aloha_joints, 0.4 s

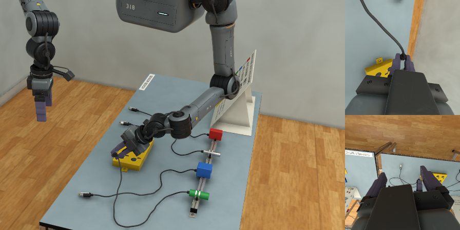R joints 98 23 -113 87 -70 8 -144, 531 -133 325, 0 1 -100, -88 -47 -1, 94. L joints -8 12 -13 95 -62 -34 82, 342 32 108, 15 -69 -71, 4 -72 70, 15. Torso joints 675. Base. Camera 1582 741 1069, -81 -33 -48, -42 91 8
[-0.144, 0.218, -0.235, 1.652, -1.080, -0.586, 1.429, 0.16, 1.706, 0.401, -1.968, 1.515, -1.221, 0.146, -2.517, 1.00, 0.675, 0.000, 0.000, 0.000]

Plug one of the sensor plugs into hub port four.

[-0.176, 0.404, -0.365, 1.771, -1.002, -0.514, 0.838, 0.00, 1.706, 0.400, -1.968, 1.515, -1.221, 0.145, -2.517, 1.00, 0.675, 0.000, 0.000, 0.000]
